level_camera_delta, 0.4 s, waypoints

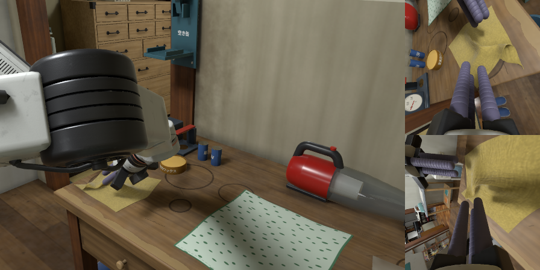R -230 471 772, -60 67 44, 78 37 50, 13. L -278 477 872, 69 65 -32, -66 38 -65, 19. Camera 529, 2 40 92, 100 -4 0

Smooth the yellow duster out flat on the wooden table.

R462520502502500503500 L512520506501497500494
